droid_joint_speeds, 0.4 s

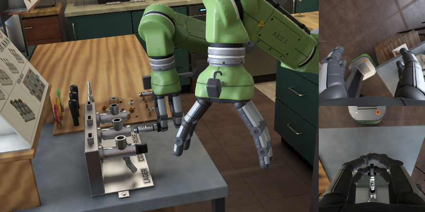R joints -32 8 31 73 119 151 60, 456 43 84, -4 1 -100, 0 100 1, 0, tips 18 -3 145, 18 6 145, -18 9 146, -18 -10 146. L joints 21 -26 66 84 108 153 -122, 422 360 168, 11 16 -98, 84 -54 0, 126, tips 18 74 147, 18 -74 147, -18 -74 147, -18 74 147. Torso joints 804. Base. Camera 607 924 501, -13 -92 -38, -98 17 -7

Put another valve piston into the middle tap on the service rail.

[0.04, 0.14, -0.09, -0.08, 0.08, -0.10, 0.02, 1.00, 0.000, 0.000, 0.000, 0.000, 0.000, 0.000, 0.000, 0.000, 0.000, 0.000, 0.000, 0.000, 0.00, 0.00, 0.00, 0.00, 0.00, 0.00, 0.00, 0.00, 0.000, 0.000, 0.000, 0.000, 0.000, 0.000, 0.000, 0.000, 0.000, 0.000, 0.000, 0.000, 0.000, 0.000, 0.000, 0.000]
